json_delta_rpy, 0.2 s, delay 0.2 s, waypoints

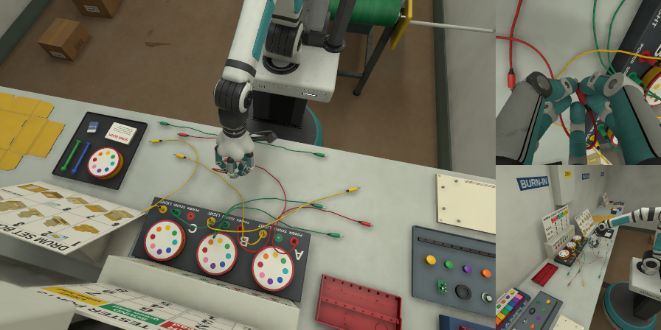R 550 -25 118, 33 2 -94, 78 -57 26, 17, tips 0 -16 147, 15 -5 146, 11 13 147, -11 13 147, -15 -5 146. Base. Camera 808 116 819, -37 -15 -92, -24 97 -6

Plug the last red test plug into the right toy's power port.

{"arm": {"position": {"x": 74.3, "y": -71.4, "z": -4.4}, "rotation": {"roll": -12.8, "pitch": -8.1, "yaw": 11.2}, "grip": 0.02, "thumb": {"thumb_x": 0.0, "thumb_y": -0.8, "thumb_z": 0.1}, "index": {"index_x": 0.4, "index_y": 0.0, "index_z": 0.4}, "middle": {"middle_x": -13.1, "middle_y": -1.0, "middle_z": -5.0}, "ring": {"ring_x": 13.0, "ring_y": -1.0, "ring_z": -5.0}, "little": {"little_x": -0.9, "little_y": 0.2, "little_z": 0.4}}, "base": {"forward": 0.0, "left": -0.3, "turn_left": 0.0}}
